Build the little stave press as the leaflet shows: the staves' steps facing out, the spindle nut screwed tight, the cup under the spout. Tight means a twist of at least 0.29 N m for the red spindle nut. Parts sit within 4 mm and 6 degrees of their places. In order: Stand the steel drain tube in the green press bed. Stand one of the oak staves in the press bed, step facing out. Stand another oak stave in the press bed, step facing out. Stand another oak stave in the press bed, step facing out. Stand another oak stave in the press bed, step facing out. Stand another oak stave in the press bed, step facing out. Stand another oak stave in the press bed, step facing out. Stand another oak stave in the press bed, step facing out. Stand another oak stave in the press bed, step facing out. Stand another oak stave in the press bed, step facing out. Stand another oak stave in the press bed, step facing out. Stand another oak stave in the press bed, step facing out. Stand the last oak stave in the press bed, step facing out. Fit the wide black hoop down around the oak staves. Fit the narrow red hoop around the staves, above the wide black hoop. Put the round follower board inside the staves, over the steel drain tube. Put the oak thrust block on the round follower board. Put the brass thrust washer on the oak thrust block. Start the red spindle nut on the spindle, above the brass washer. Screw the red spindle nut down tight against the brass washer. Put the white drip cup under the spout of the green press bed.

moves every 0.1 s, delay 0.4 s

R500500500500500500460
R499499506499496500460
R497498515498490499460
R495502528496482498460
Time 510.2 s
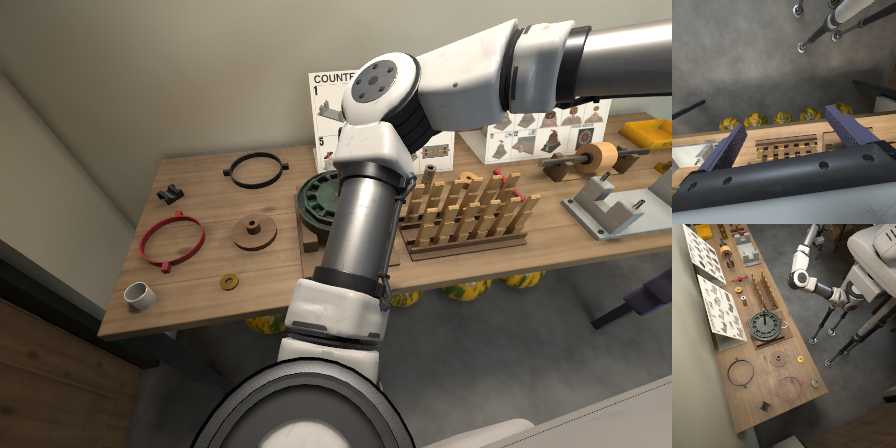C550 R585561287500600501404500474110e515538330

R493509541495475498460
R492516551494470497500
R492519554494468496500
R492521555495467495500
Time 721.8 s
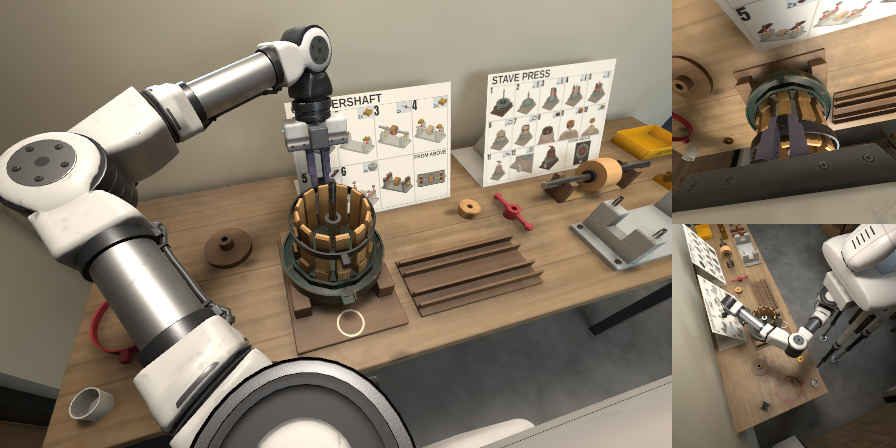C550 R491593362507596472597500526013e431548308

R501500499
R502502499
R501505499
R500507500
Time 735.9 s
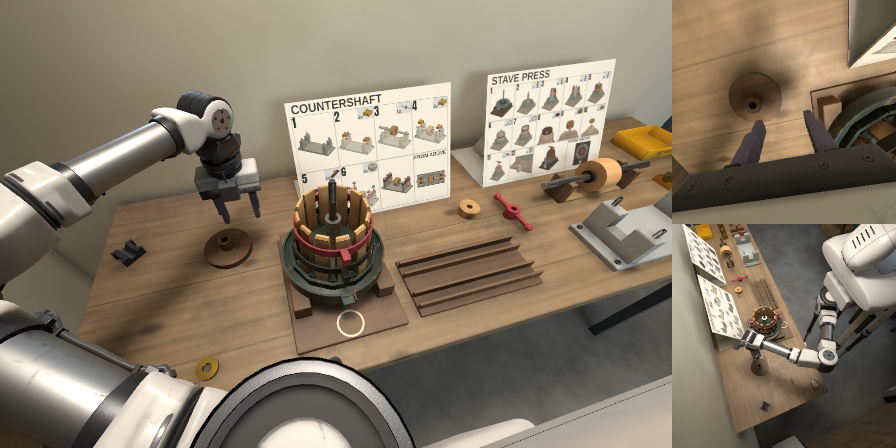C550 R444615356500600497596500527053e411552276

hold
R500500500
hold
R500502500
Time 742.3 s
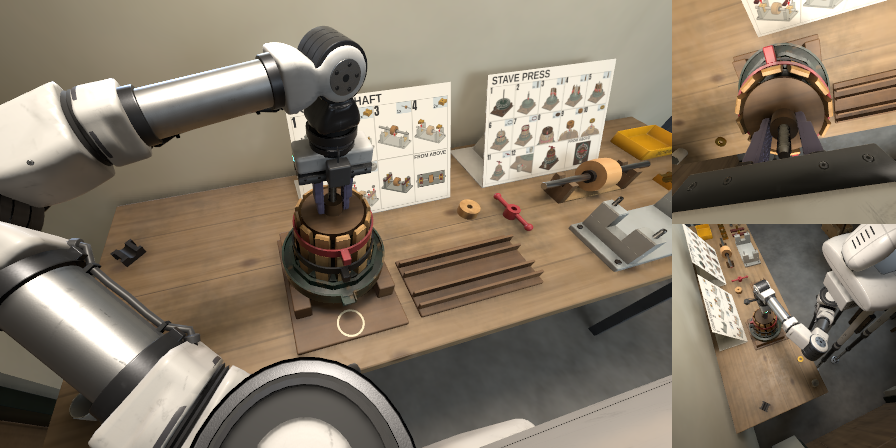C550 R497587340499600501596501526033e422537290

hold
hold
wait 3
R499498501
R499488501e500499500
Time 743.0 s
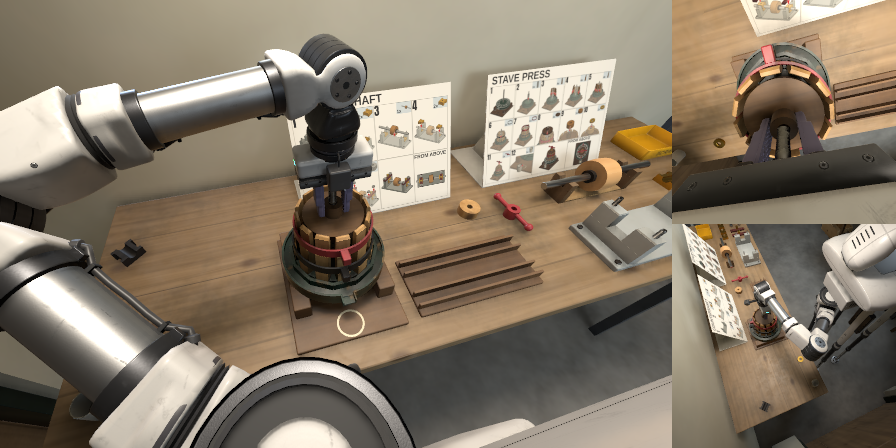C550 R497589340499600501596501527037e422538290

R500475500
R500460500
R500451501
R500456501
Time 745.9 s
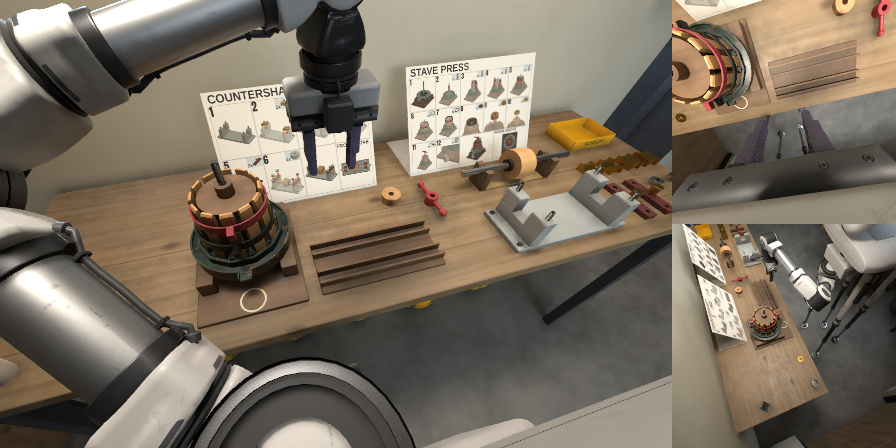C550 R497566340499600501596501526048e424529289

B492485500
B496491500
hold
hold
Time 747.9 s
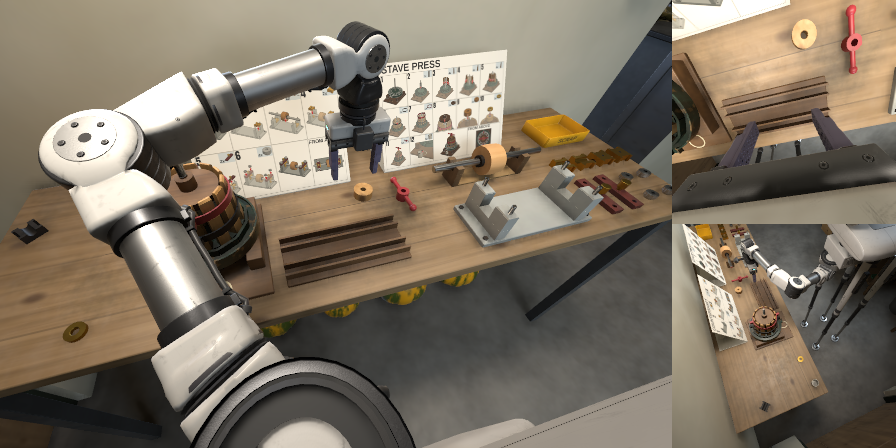C550 R509596373499600500596501526074e439545315

R514546540
R510538530501500500500
R506528519
R502514509
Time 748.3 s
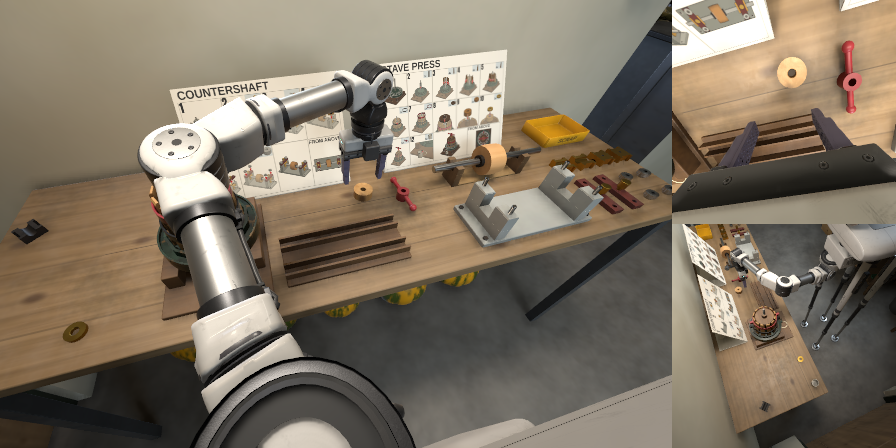C550 R515616392499600500596501527074e451556327

R501505504
R500500501
hold
R499500500
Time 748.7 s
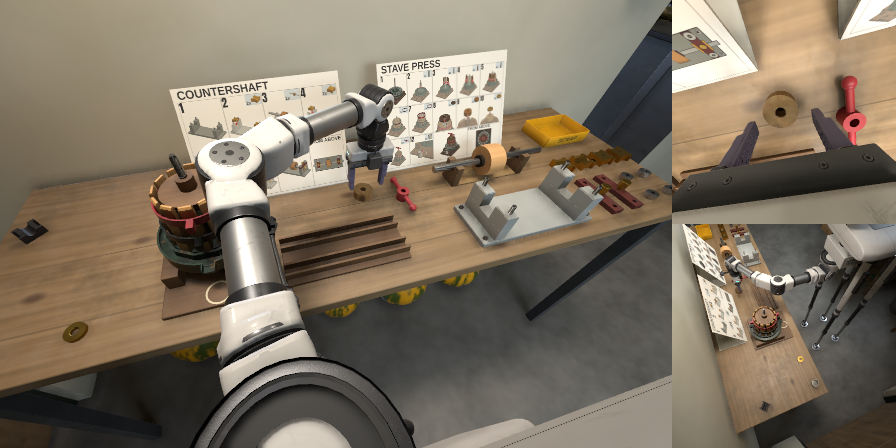C550 R519630403499600500596501527074e462566334

R498505501
R496510501
R496515501
R498516500
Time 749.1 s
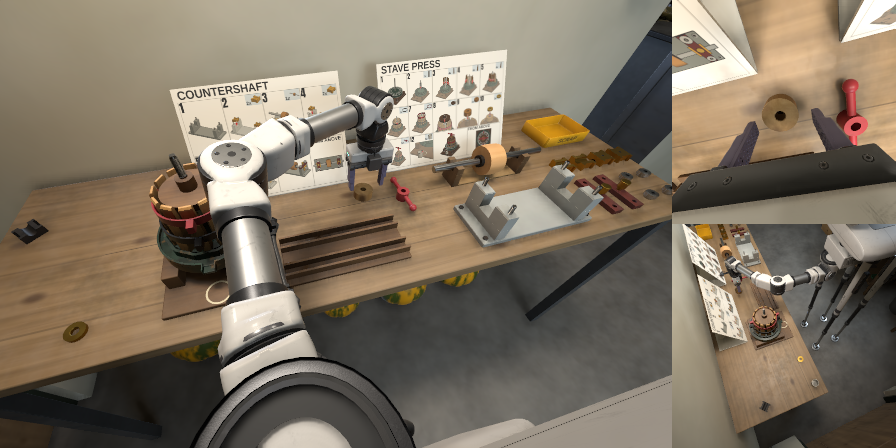C550 R519630403499600501596501527074e462566334

R499514500
R500510500
R500505500
hold
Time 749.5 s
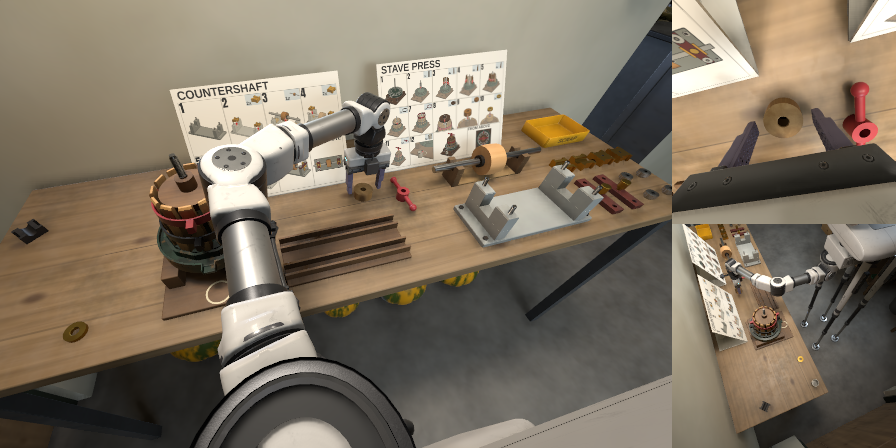C550 R518635404499600500596501527074e462568334

R500500500
R500500500500500500460
R500500500500500500460
R500500500500500500460
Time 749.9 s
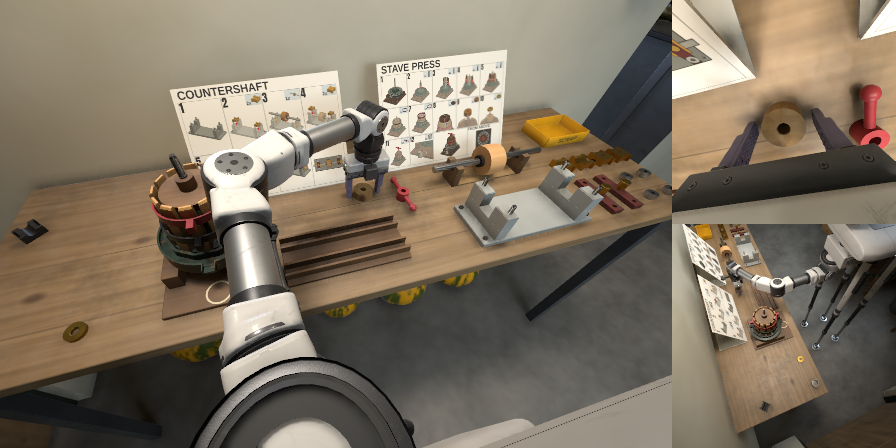C550 R517638404499600501596501527074e462570334

R500500500500500500460
R500500500500500500460
R500500500500500500490
R500500500500500500490
R500500500500500500490
hold
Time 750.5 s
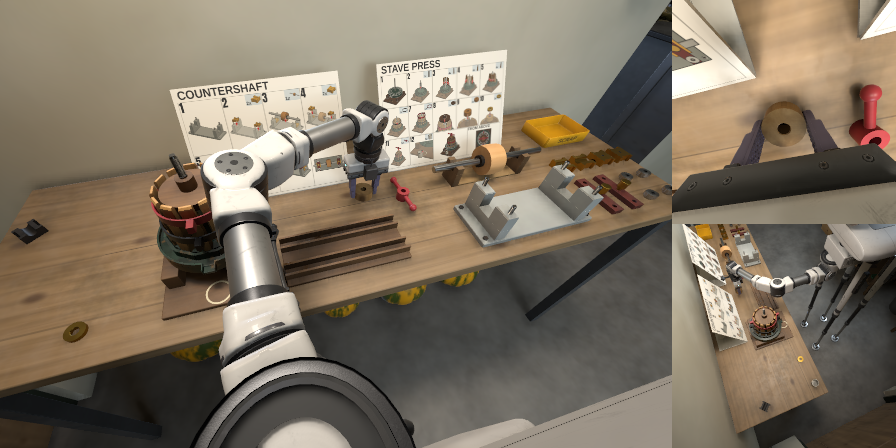C550 R517639404499600501596501527053e462570334

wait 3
R497487499
R492474497
R478463490
R463461481
R454459477
R452459476e459480471
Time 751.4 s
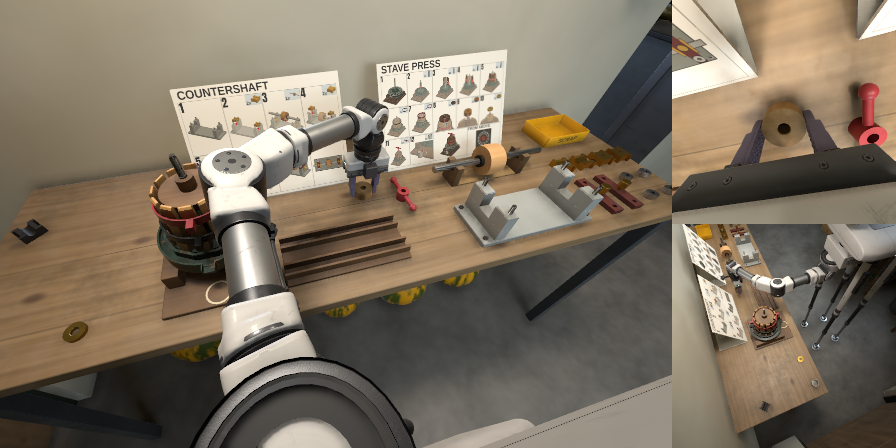C550 R517637404499600500596501527053e461569334

R452459476e462481469
R451460476e465482468
R451460476
R451460476
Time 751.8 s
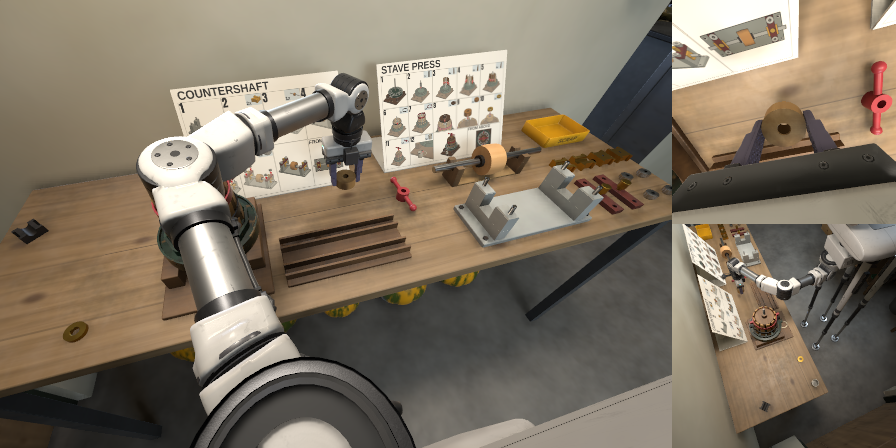C550 R502619396499600501596500527053e448560326

R451460476
R451460476
R451460475
R451460475
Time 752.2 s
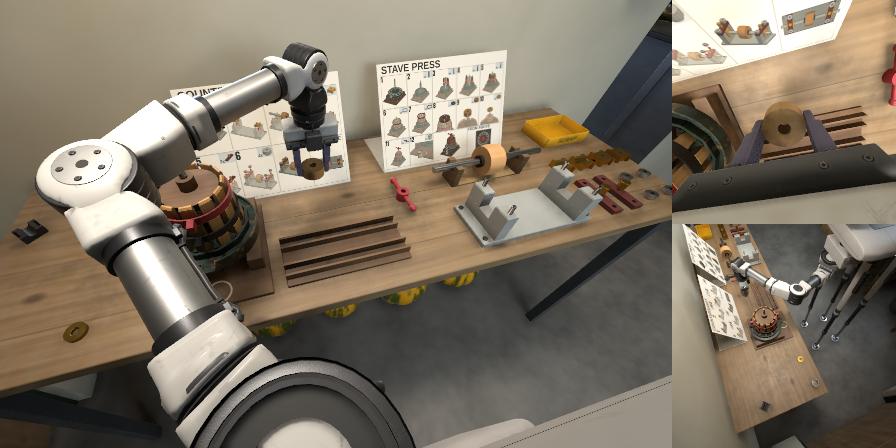C550 R484605387499600501596501527053e433553313

R451459476
R451460477
R451461476
R451463476
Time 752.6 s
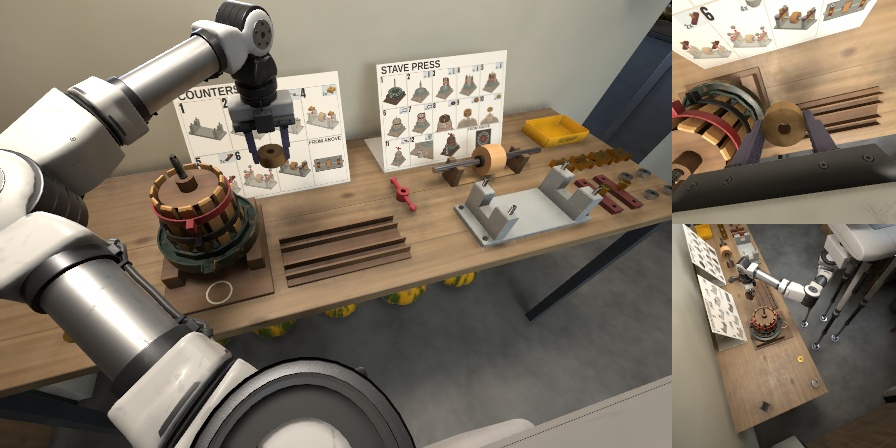C550 R462586375499600501596501526053e423545298

R451470476
R454481477
R471501485
R489516495
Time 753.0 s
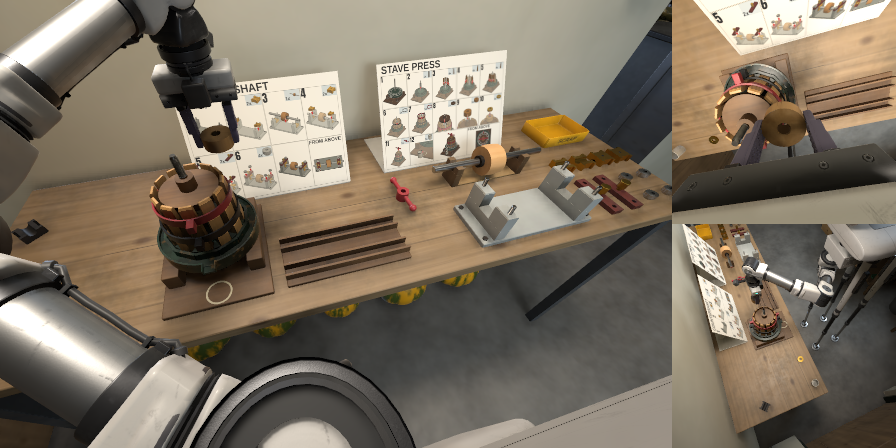C550 R442570365499600501596500526053e418539284

R500517500
hold
hold
hold
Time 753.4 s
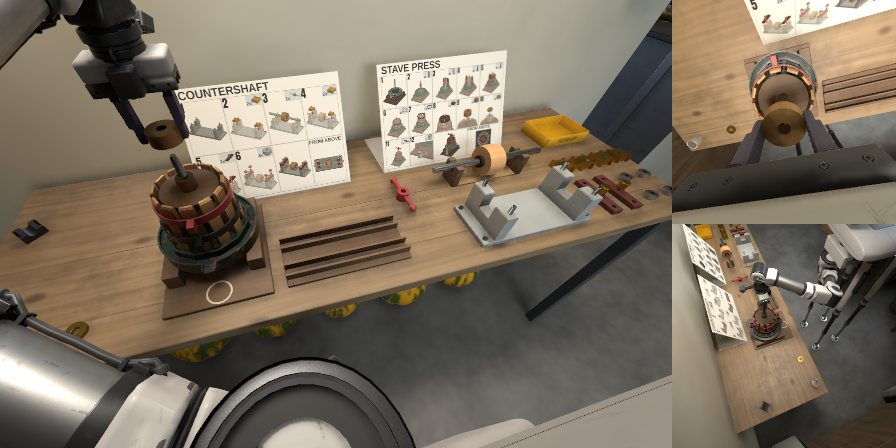C550 R427564358500600501596500526053e416537274

R499503499
R499506497
R499509496
R500510498
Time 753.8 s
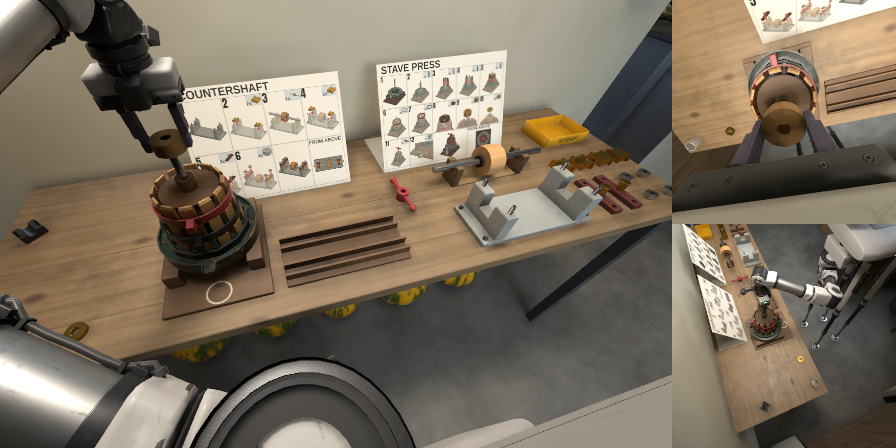C550 R427568357499600500596501526053e414539273

R500513500
R500516500
R500520500e495513498
R500521500
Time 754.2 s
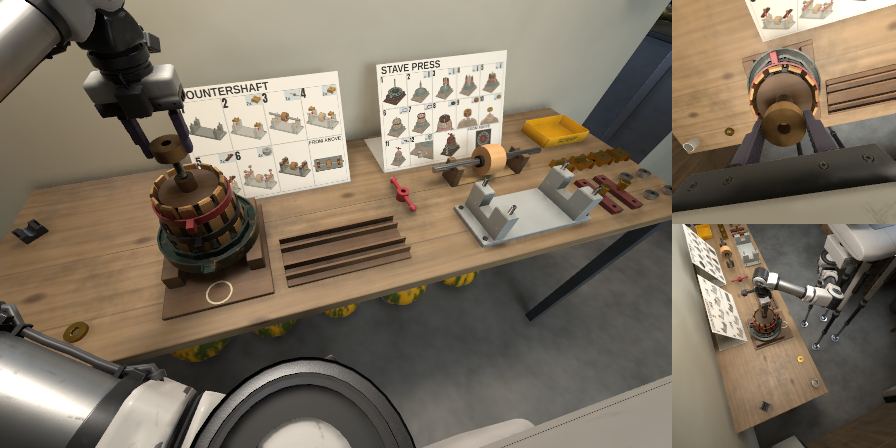C550 R427570356499600500596501526053e414540272

R500518500
R500512500
R500506500
hold
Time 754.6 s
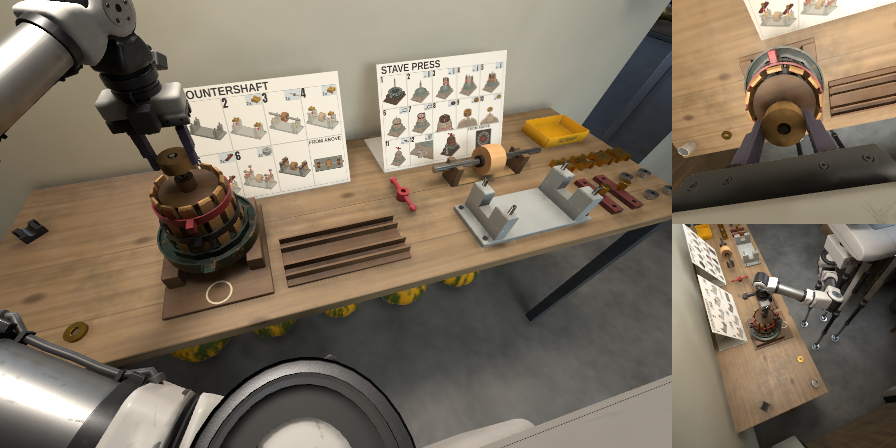C550 R426577356499600500596501526053e412544271

R500501500
hold
R500500500500500500515
hold
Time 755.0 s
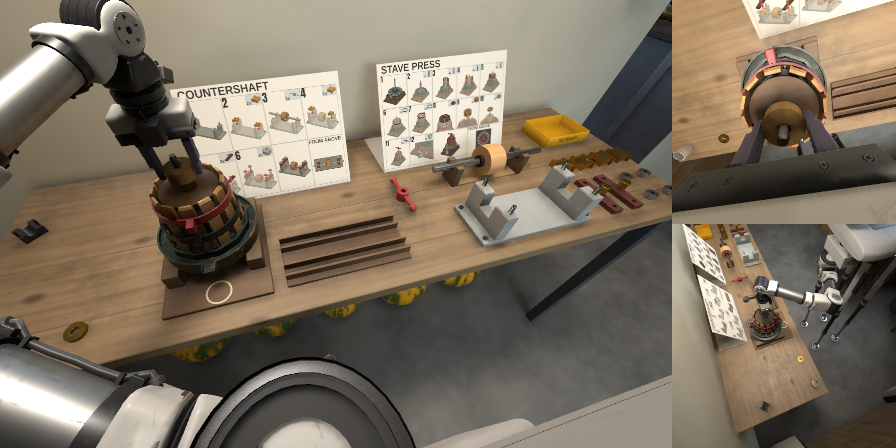C550 R426582356499600500596501526053e411547271

hold
hold
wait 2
R500498500
R500488500
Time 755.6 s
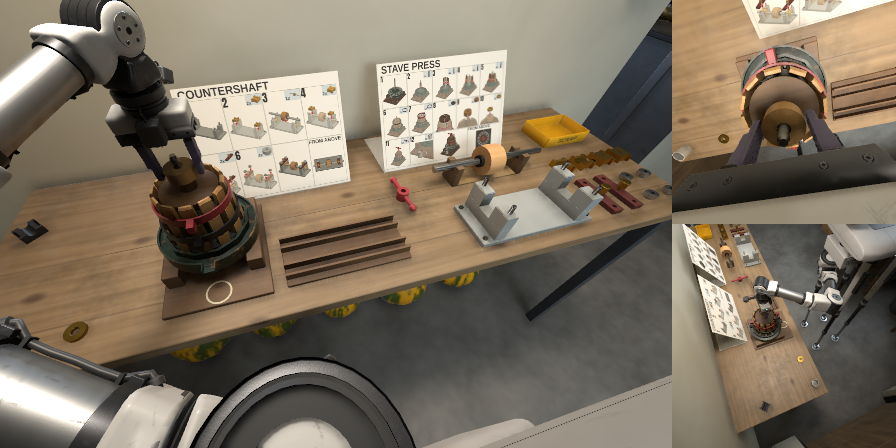C550 R426582356499600500596501526059e411547271

R500475500
R500463500
R497458498500499500490
R486467487
R473484475500500500500
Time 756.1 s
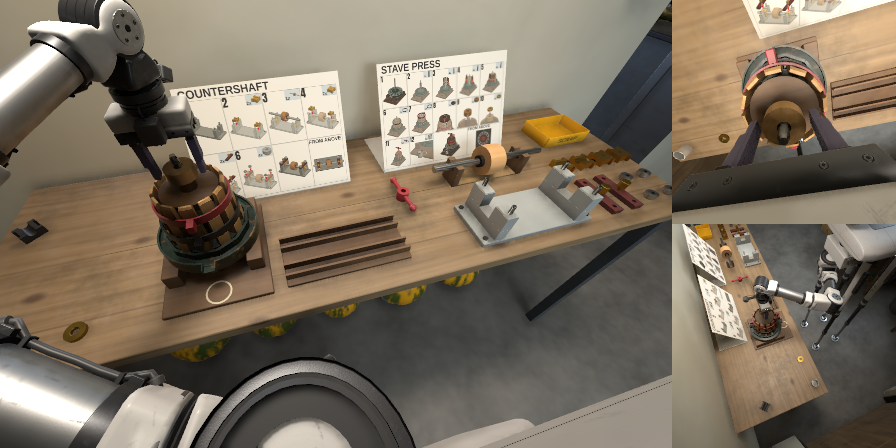C550 R426581356499600500596501527068e411546271

R464509468
R463529467e489512460
R465541468e491513458
R466544468e492517460
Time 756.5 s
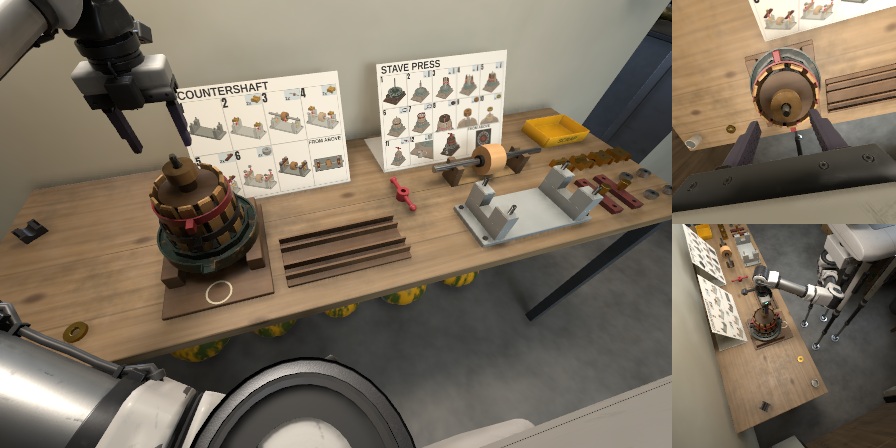C550 R426567356499600500596501527068e414539270

R467544469
R467544469
R467544470
R467544469
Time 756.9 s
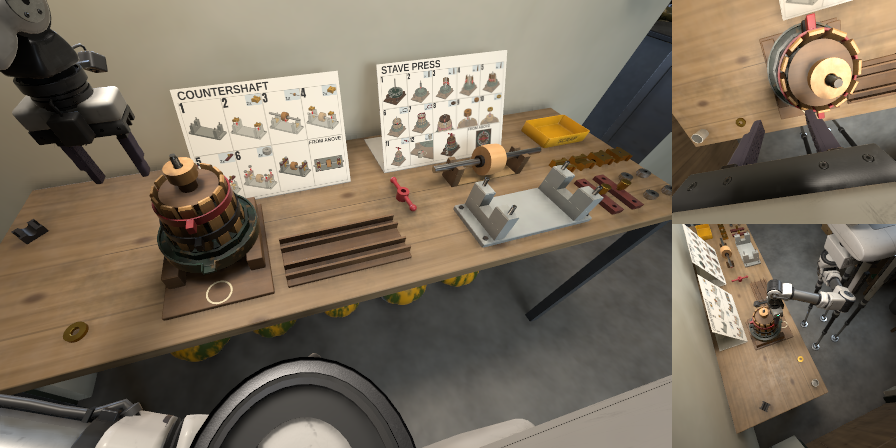C550 R410575341499600500596501527058e410543255

R467544469
R466544469
R466544470
R467544470
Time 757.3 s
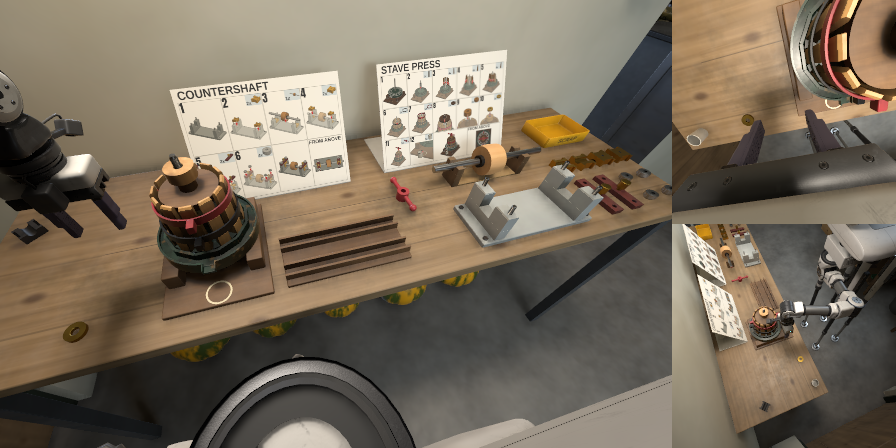C550 R398591330499600500596501527058e407553240

R469544471
R472543474
R479535481
R487525488
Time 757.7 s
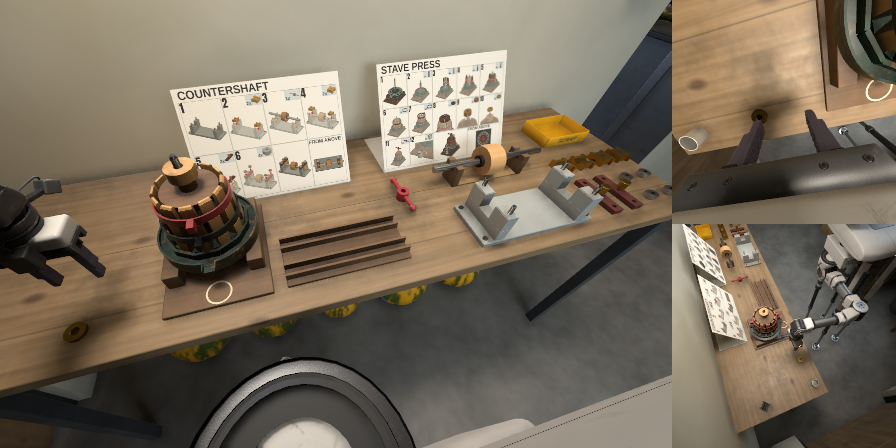C550 R384609317499600500596500527058e407563229

R494513495
hold
R500501500
hold
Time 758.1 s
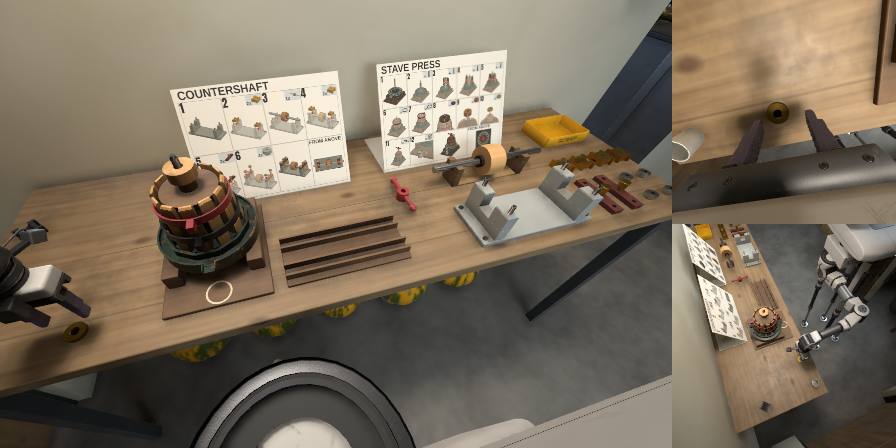C550 R371627305500600500596500527058e409572223

R500501500
R500508500
R499516499
R499519499
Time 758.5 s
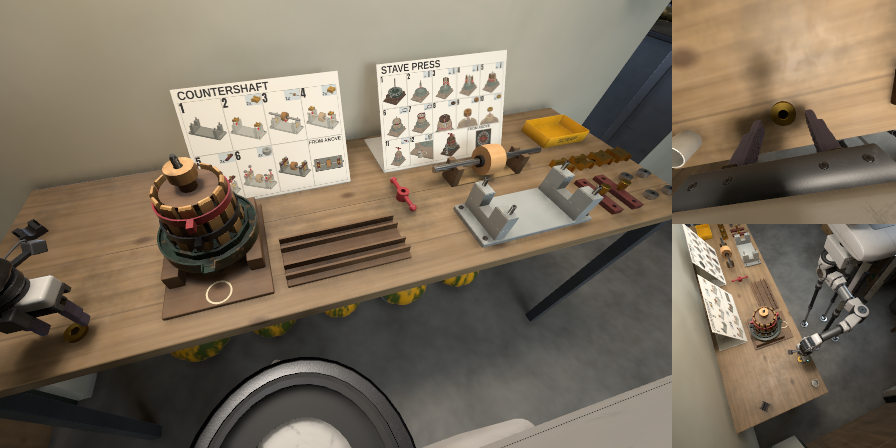C550 R369632303499600500596501527058e409574222

R500516499
R500510500
hold
hold
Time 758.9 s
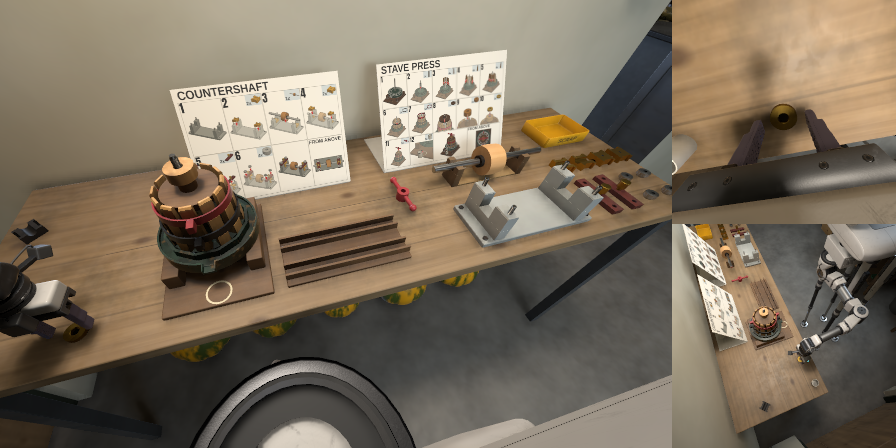C550 R369637303499600500596501527058e409575222

R500500500501501500460
R500500500500501500460
R500500500500500500460
R500500500500500500460
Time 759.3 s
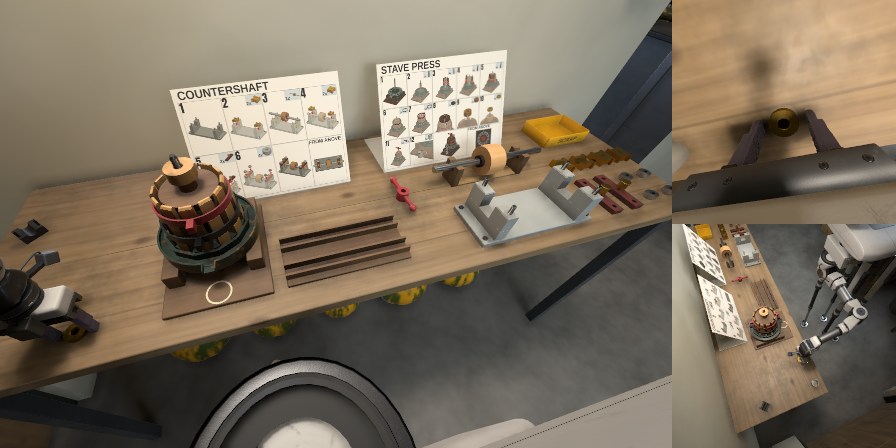C550 R369640303499600500596501527058e409577222

R500500500500500500460
hold
hold
hold
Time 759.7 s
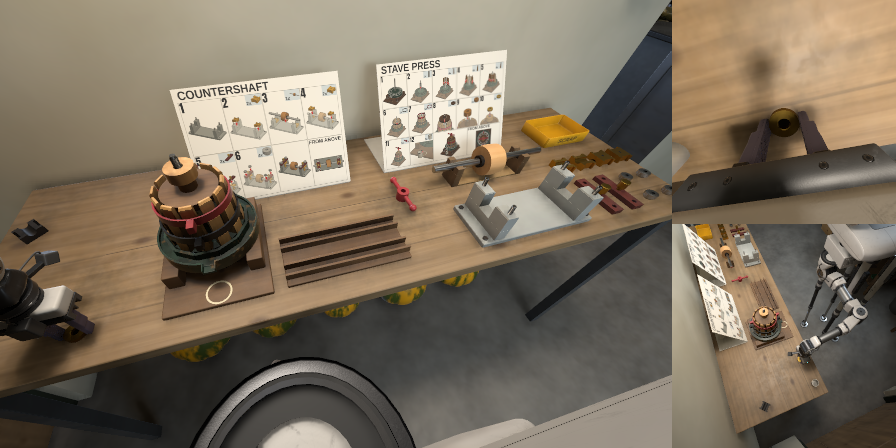C550 R369640303499600500596500527039e409577222

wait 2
R501487500
R503472502
R510458510
R520451519e498480508
R528450526e497478514
R532452529
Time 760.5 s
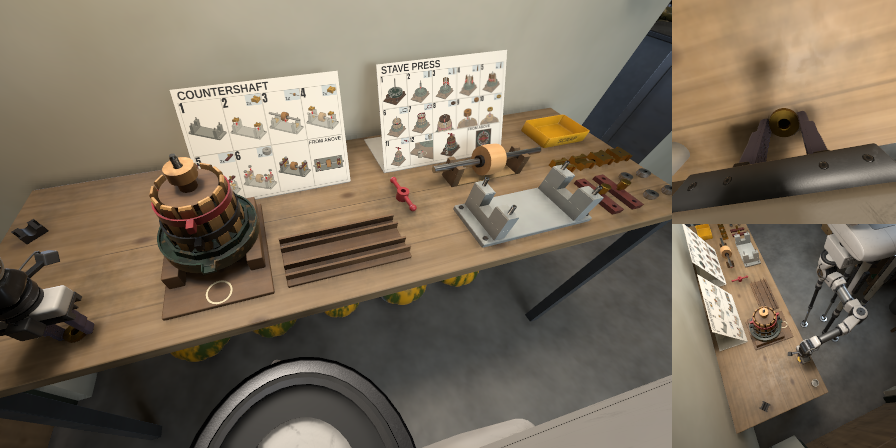C550 R369640303500600500596500526039e409577222

R535454532
R536455533
R536456533
R536457533
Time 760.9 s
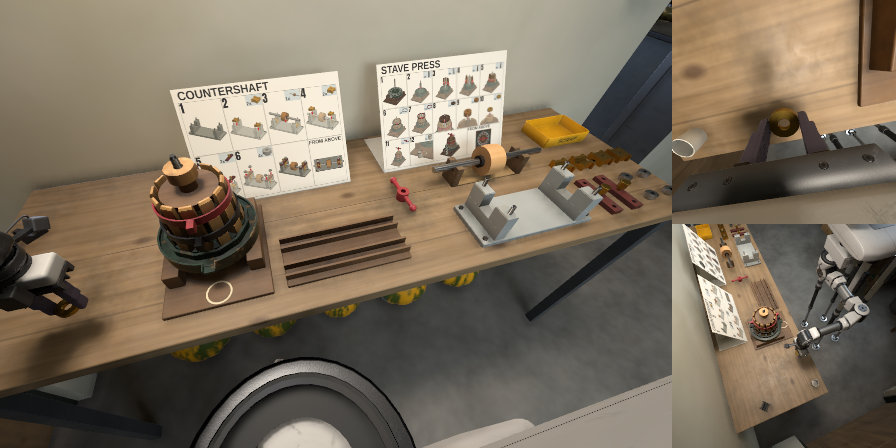C550 R376620310499600500596501526039e408568225

R536457533
R536457533
R536456533
R536456533
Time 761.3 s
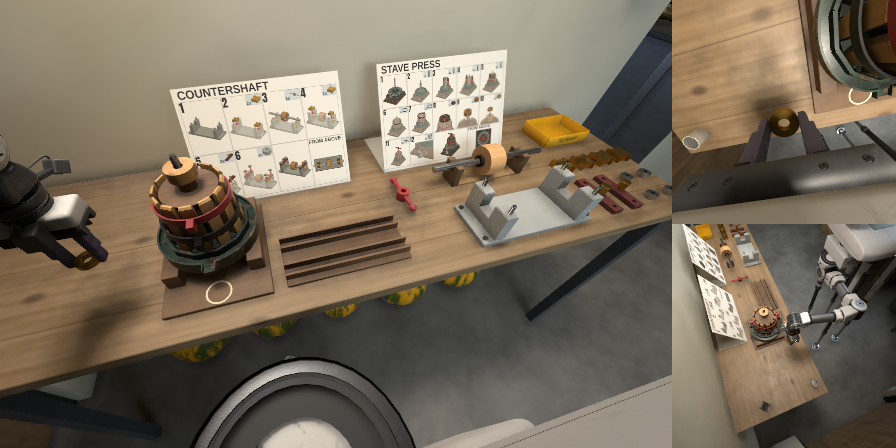C550 R391601323499600500596501526039e407557236

R536457534
R536459534500499500500
R536467534
R534478532
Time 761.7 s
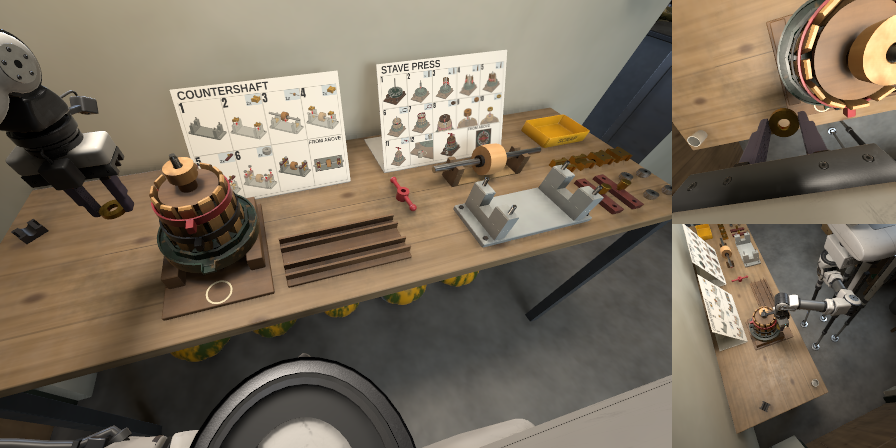C550 R404585335499600500596501526039e409546250

R522499520
R508515507
R500516500
hold
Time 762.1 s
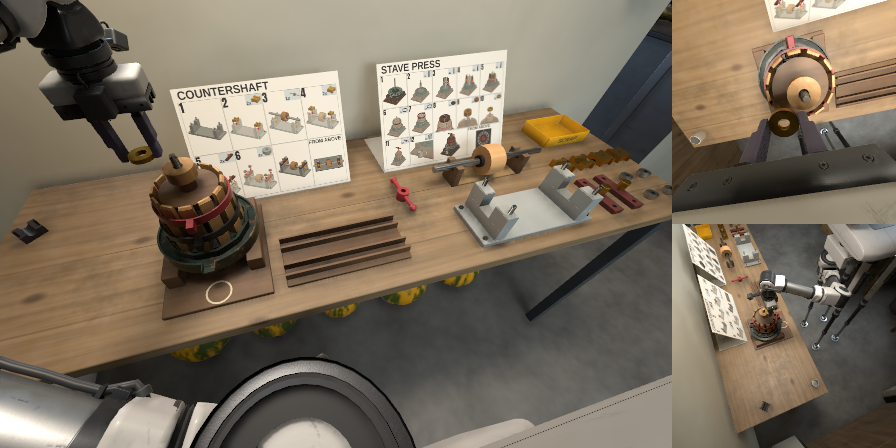C550 R421566351499600500596501527039e414536266

hold
hold
R499504500
R499508500
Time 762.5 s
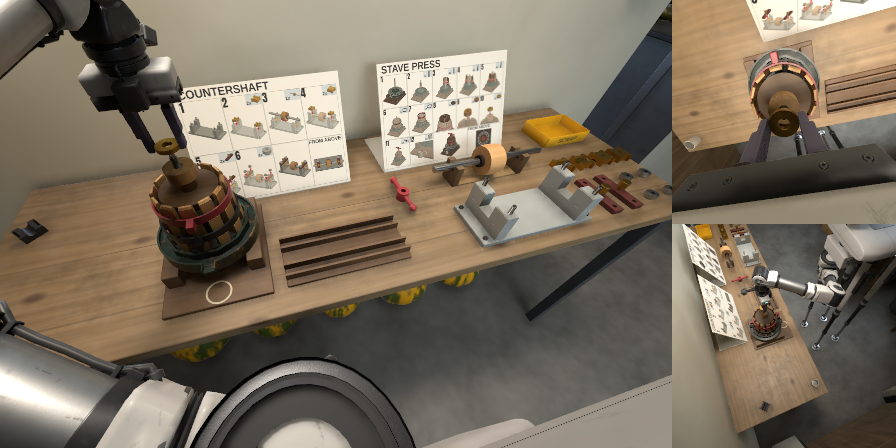C550 R427568356499600500596501527039e415536271

R500511500
R500511500
R500511500
R500511500
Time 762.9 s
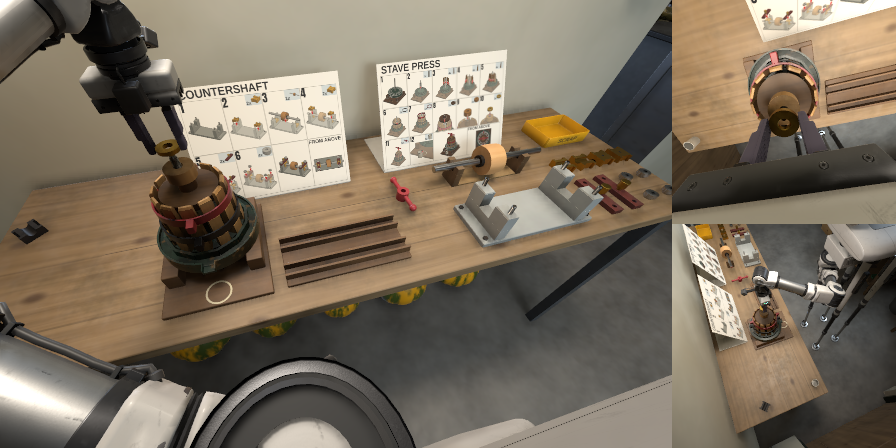C550 R427569356499600500596501527039e415537271

R500511500
R500510500
R500506500
hold
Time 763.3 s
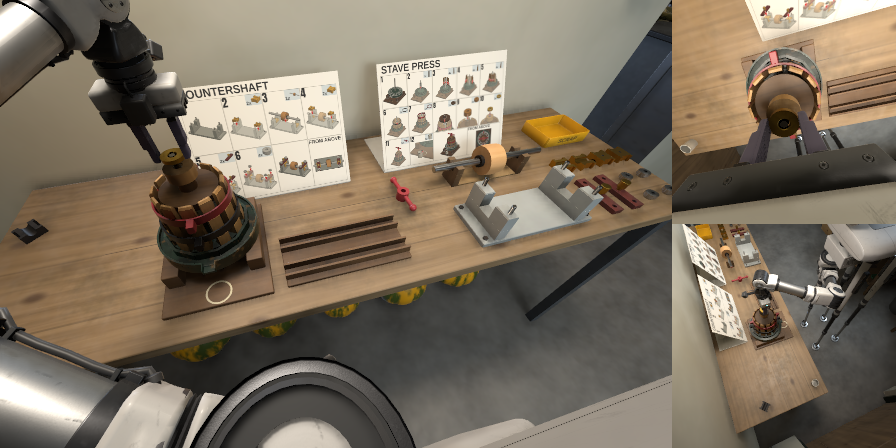C550 R426574356499600500596501527039e414539270

hold
R500501500500501500515
hold
R500501500500500500500
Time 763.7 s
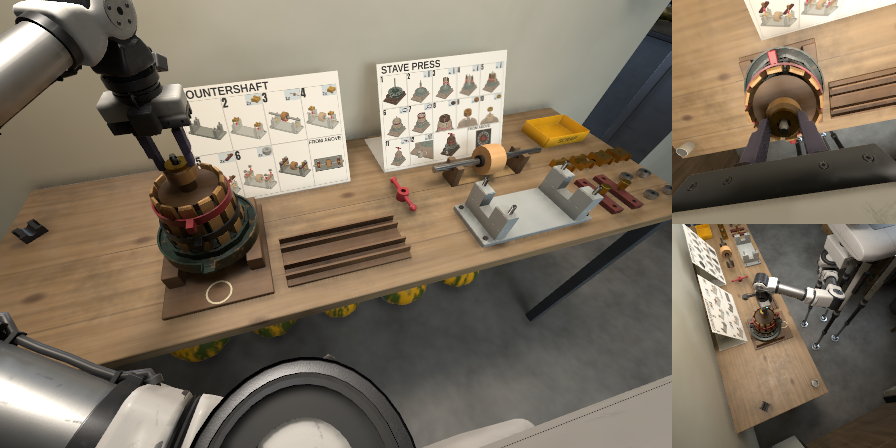C550 R426577357499600500596501527039e413540270

hold
hold
hold
R500494500
R500482500
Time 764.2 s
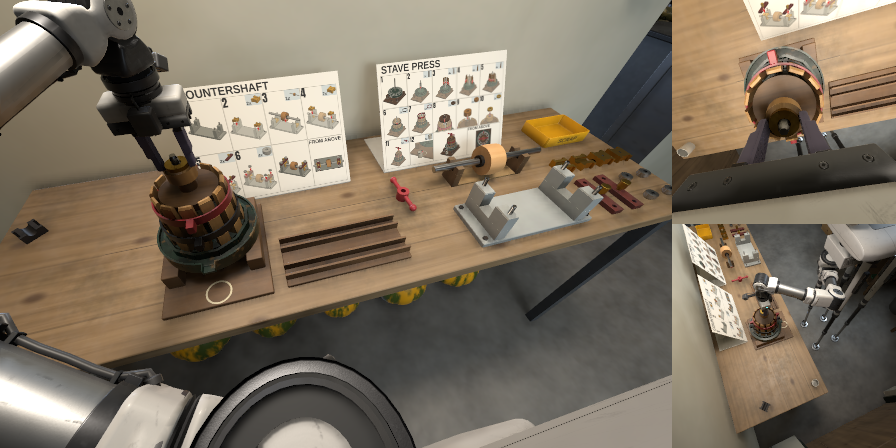C550 R426577357499600501596501527049e413540270

R507472502
R518470506500500500503
R533482512500499500503
R547502517500499500503
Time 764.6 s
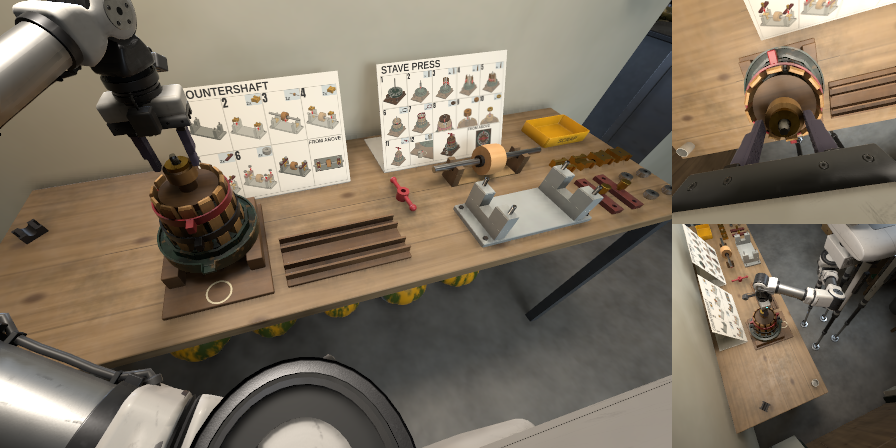C550 R426577356499600500596501527054e413540270

R554519519500499500496
R555526519
R554528519
R554529519
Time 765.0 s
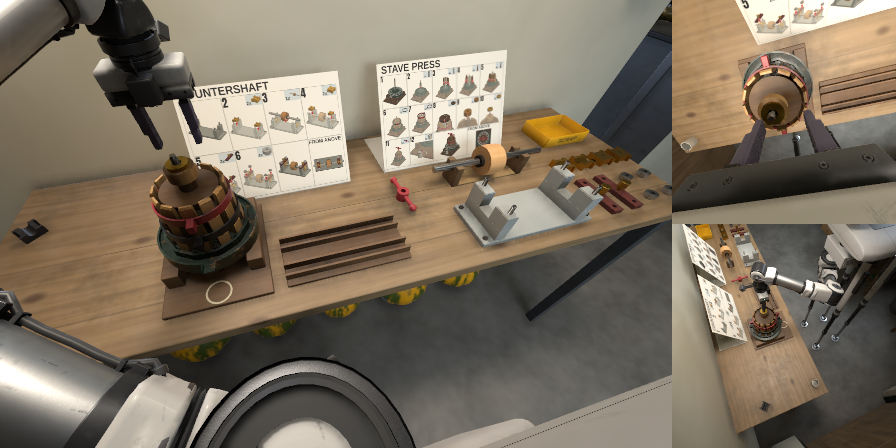C550 R433566359499600501596501527056e417535274

R554529519500499500505
R554529518
R554529518
R554529519500500499500e522514538
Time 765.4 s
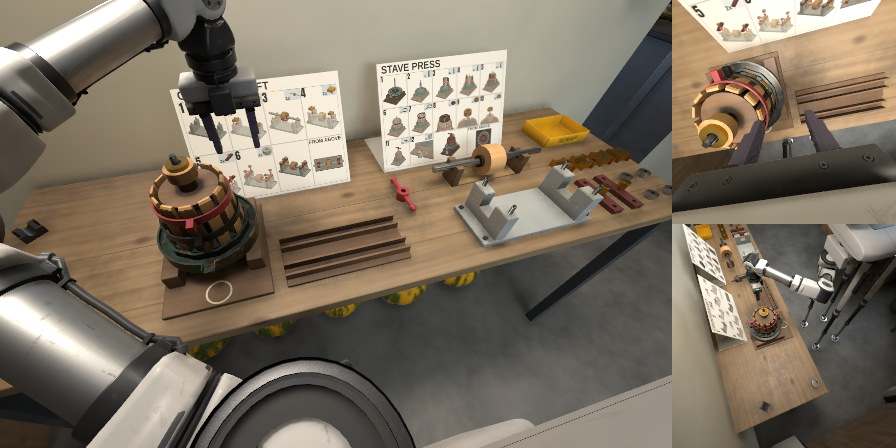C550 R456576367499600501596501528057e421535286

R554528519500499499500
R554528519
R554528518
R554529518
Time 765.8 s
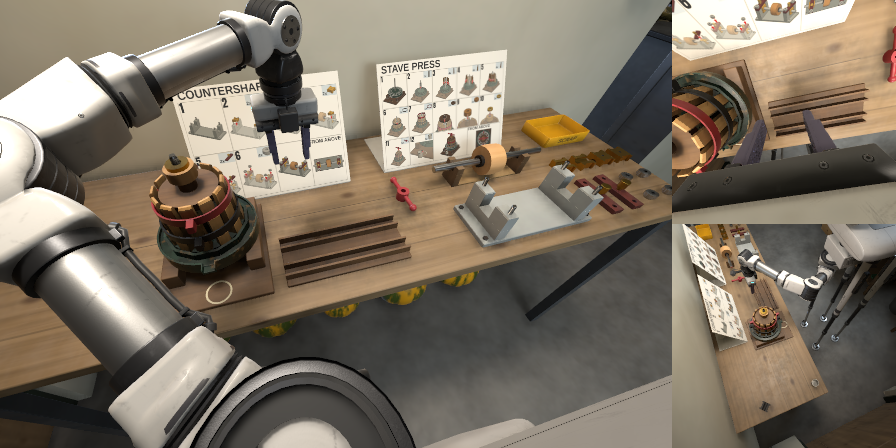C550 R478588375498600500596501529052e429538300

R553529519500499500500
R553529519
R553529519
R553529518
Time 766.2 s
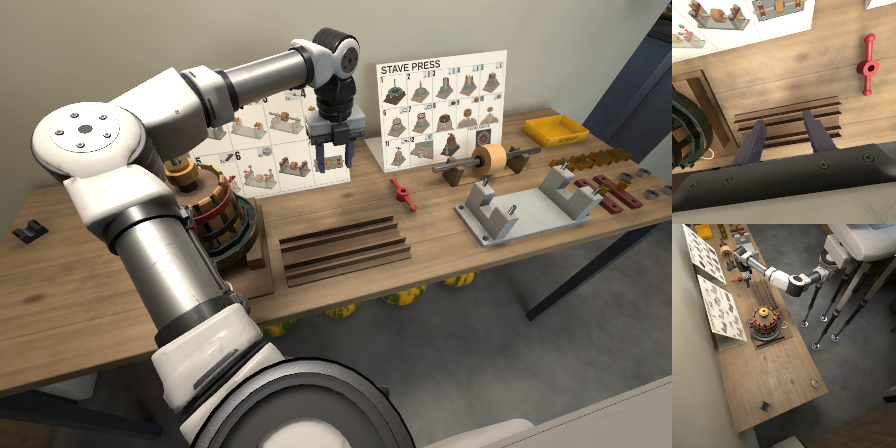C550 R500600383499600500595501530052e441544316

R552530518501499500500
R550530518
R541528515
R528524510
